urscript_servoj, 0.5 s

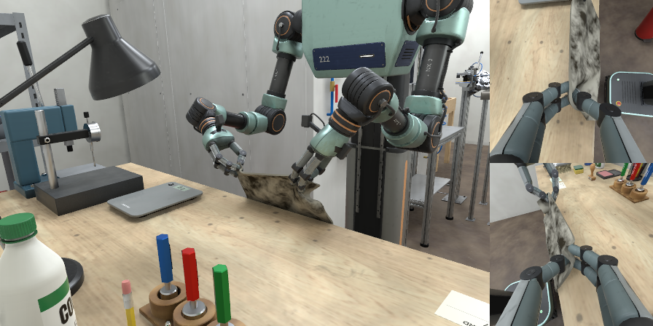R joints 7 10 100 64 -87 26, 497 -102 1000, 19 81 -56, 96 -27 -6, 0, tips 0 -7 146, 12 3 147, -12 5 148. L joints 11 -2 107 31 -105 12, 497 103 1000, 17 -53 -83, -98 -5 -17, 0, tips 0 5 146, 12 -6 147, -12 -5 147. Torso joints 830. Camera 1083 530 1241, -68 -69 -26, -70 71 -5
servoj([0.1258, 0.1807, 1.7371, 1.1179, -1.5209, 0.4549]) # right
rq_move(255) # right
set_thumb([0.000, -0.007, 0.146]) # right
set_index([0.012, 0.003, 0.147]) # right
set_middle([-0.012, 0.005, 0.148]) # right
servoj([0.1990, -0.0415, 1.8714, 0.5349, -1.8240, 0.2060]) # left
rq_move(255) # left
set_thumb([0.000, 0.005, 0.146]) # left
set_index([0.012, -0.006, 0.147]) # left
set_middle([-0.012, -0.005, 0.147]) # left
set_torso([0.830])

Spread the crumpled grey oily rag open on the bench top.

servoj([0.3551, 0.0720, 1.3874, 0.8617, -1.4366, 0.6882]) # right
set_thumb([0.000, 0.023, 0.126]) # right
set_index([0.012, -0.021, 0.132]) # right
set_middle([-0.012, -0.021, 0.132]) # right
servoj([0.4826, -0.1656, 1.3878, 0.1477, -1.7063, 0.0983]) # left
rq_move(254) # left
set_thumb([0.000, -0.025, 0.126]) # left
set_index([0.012, 0.018, 0.134]) # left
set_middle([-0.012, 0.018, 0.134]) # left
